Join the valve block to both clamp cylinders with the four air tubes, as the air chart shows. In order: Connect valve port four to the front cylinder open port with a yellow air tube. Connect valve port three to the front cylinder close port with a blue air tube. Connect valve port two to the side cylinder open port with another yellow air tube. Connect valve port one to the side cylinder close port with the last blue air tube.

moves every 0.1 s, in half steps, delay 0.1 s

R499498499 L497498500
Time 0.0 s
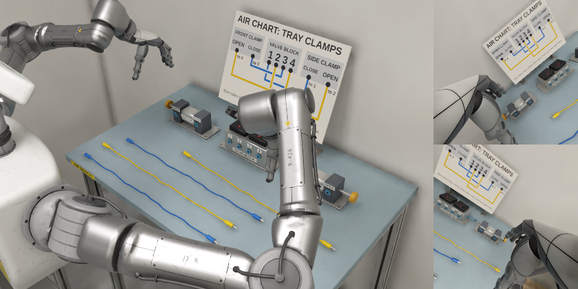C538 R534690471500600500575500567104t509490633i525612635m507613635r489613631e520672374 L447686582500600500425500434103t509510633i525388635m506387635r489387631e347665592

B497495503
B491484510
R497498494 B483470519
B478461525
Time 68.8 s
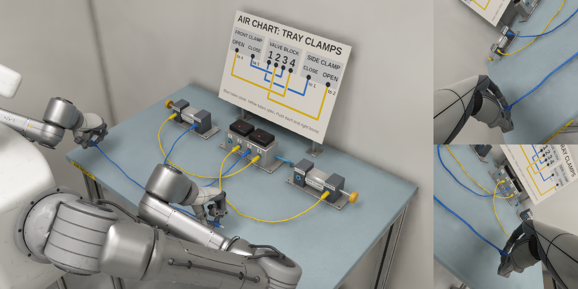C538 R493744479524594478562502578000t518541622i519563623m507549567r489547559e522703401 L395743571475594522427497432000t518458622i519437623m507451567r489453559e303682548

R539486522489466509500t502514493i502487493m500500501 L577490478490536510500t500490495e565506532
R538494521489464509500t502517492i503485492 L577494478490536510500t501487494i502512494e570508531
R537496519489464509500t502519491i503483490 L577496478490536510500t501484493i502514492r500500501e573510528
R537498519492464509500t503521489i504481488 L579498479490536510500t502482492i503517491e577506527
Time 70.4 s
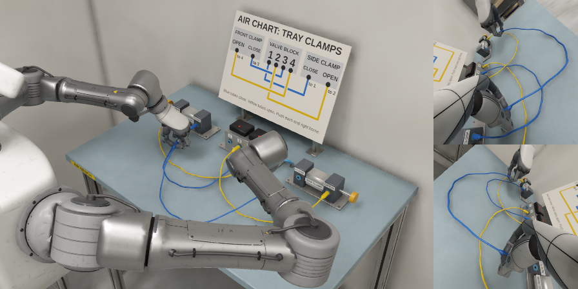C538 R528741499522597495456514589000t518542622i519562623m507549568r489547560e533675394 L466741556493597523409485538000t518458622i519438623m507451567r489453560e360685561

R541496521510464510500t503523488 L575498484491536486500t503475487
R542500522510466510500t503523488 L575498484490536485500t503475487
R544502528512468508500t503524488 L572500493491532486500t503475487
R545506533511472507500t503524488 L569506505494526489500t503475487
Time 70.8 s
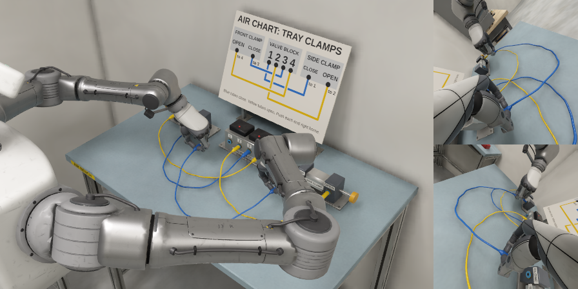C538 R536741504516599506437505577000t518542622i519562623m507549568r489547560e532675399 L481741554506598517419495559000t518458622i519438623m507451567r489453560e374685558

R542510535507480505500t503523488 L561512517496518493500t503475487
R535512533503490503500t503523488 L546514524499510496500t503475487
R527512530500496500500t503523488 L530514527t503475487
R520512525500498497500t503524488 L524510526t503475487
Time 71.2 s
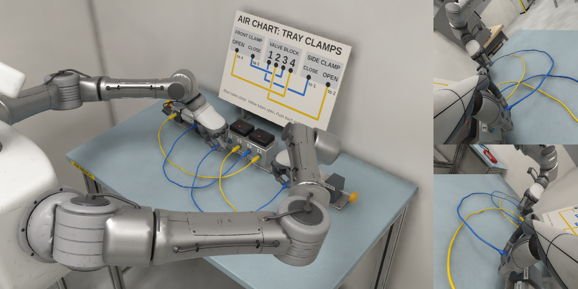C538 R544744512510599512427499569000t518542622i519562623m507549568r489547560e530679411 L494744558511598513427499568000t518458622i519438623m507451567r489453560e387686554

R512508518t503521489i504481488 L515506519t503475487
R506502508t502516492i503485492m500500499r500501499 L506502508t503475487
Rt502512495i502490495 L500500500500500500500t502477489i504521488
Rt501510496i501491496 L496498498t501482492i503516492m500500499r500500499
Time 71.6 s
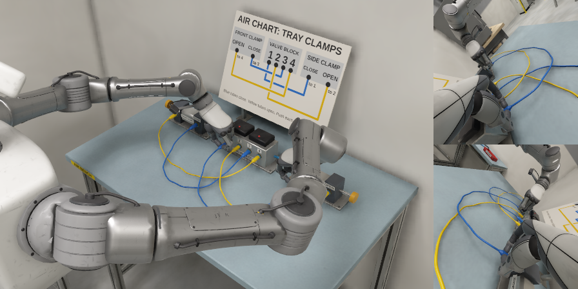C538 R547746515511599512427500568000t518541622i519562623m507549567r489547559e528680415 L497746561512598513427499568000t518458622i519438623m507451567r489453560e390686552

Rt501510496r500500501 Lt501488495i502511495
Rm500500501 Lt501489495
L497498500t501488495
R496496501 L497498503t501488495m500500501
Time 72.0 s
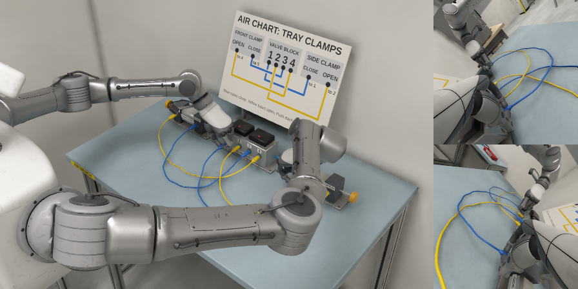C538 R547746515512599513427500568000t518541622i519563623m507549567r489547560e528680415 L497746561511598513427499568000t518459622i519437623m507451567r489453559e390686552

Lt501488495
R496496501 Lt501488495
L496498498t501488495
Lt501488495r500500501
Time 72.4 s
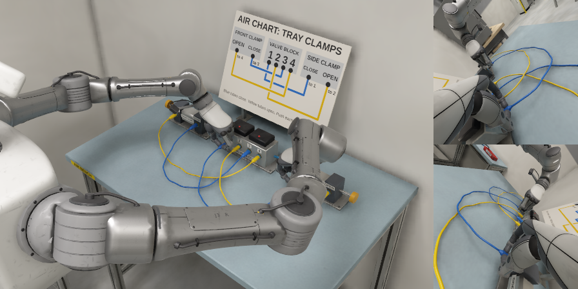C538 R547745516512599513427500568000t518541622i519563623m507549568r489547560e528679415 L497746562512598513427499568000t518458622i519437623m507451568r489453560e390686552

Lt501488495
R498500501498506501500e496496511 L498498501502492499500t501488495
R500500503500510503500e497496513 L501500502500488497500t501488495
R503502503498508501500 L503502503500490497500t501488495
R503504500 L503502503500496500500t501488495
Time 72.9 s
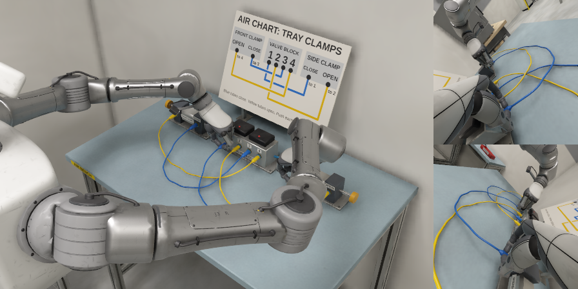C538 R547746516511599512430499571000t518541622i519563623m507549568r489547560e528679416 L497746562512598514423500564000t518458622i519437623m507451568r489453560e389687552

R504504502 L503504503t501488495
R503502503 L503502503t501488495
R503500503 L501500504t501488495
R503498503502500499500t501512495i502490495r500499500 L501498504502500499500t501488495
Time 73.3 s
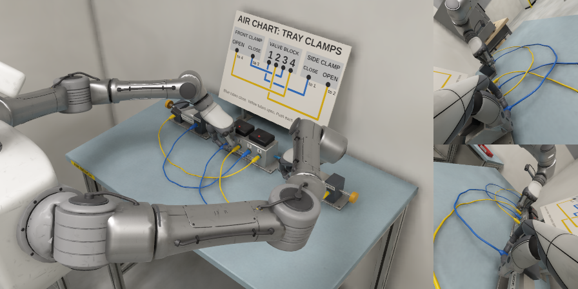C538 R549747517511599511431500572000t518541622i519563623m507549568r489547560e528679417 L498747563511598514423500563000t518459622i519437623m507451568r489453560e391687552

R504498505505500496500t502514493i503487493 L502498506508500494500t501486494i502513494
R502496506508500494500t502517492i503485492 L502498506513500487500t501483492i502515492e487504506
R501496504t502519491i503483490 L501498504510500490500t502481491i503518490
Rt503521489i503481488 Lt502478489i504520488
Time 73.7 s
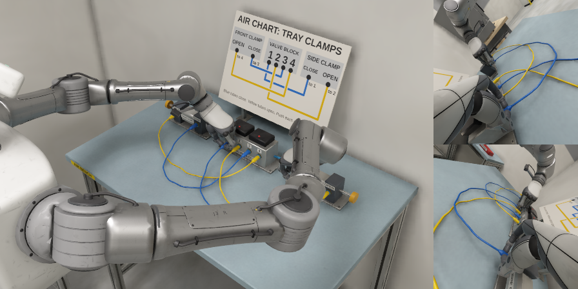C538 R549747518514598514430499572000t518541622i520562623m507549568r489546560e528680416 L499747564517597520423500564000t518458622i519437623m507451568r489453560e388687553

R500496503t503524488i504479487 L500498503502500499500t503476487i505522486
Rt503524488 Lt503475487i504523486
R498496501502502499500t503524488 L500496500502500499500t503475487
R501494504503502497500t503524488 L501496504506498495500t503475487
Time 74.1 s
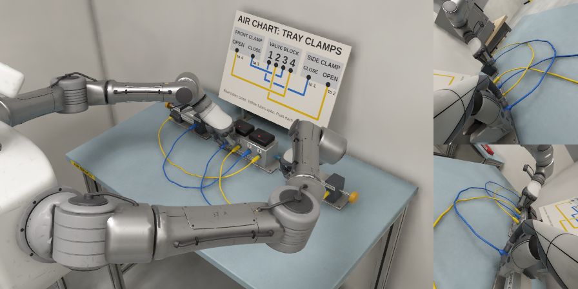C538 R550747518514598514430499572000t518541622i519562623m507549568r489546560e528680416 L499747564517596520423500564000t518459622i519438623m507451568r489453560e388687553

R504494507503504497500t503524487 L502496506511496491500t503475487
R505494509t503524487 L505494509509498492500t503475487
R508494509t503524487 L508494509505500493500t503475487
R510494512t503524488 L510494512t503475487
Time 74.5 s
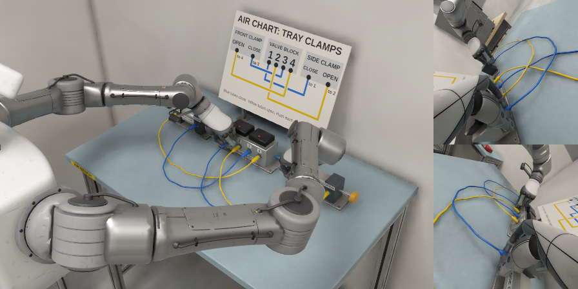C538 R550747518515598515432499573000t518541622i519562623m507549568r489546560e528680417 L500747565521594525422500563000t518459622i519438623m507451568r489453560e386689553

R511494514t503524488 L511496514t503474487
R511494514t503524488 L511496514t503474487
R510496512t503524488 L509496514t503474487
Rt502524488 Lt503474487
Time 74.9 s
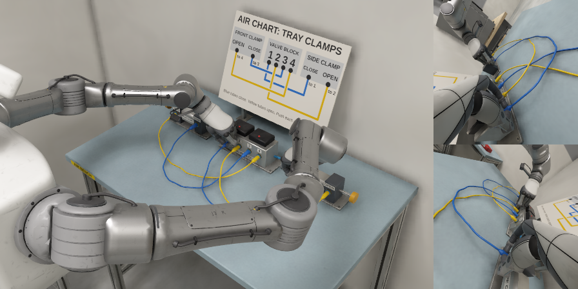C538 R551747519515598515432499573000t518541622i519562623m507549568r489546560e527680419 L501747566522594525422501563000t518459622i519438623m507451568r489453560e388689552

Rt503524488 Lt503474487
Rt503524488 Lt503474487
Rt503524488 Lt503474487
R508494509t503524488 L509496511t503474487
R504494505t503524488 L504496507t503474487
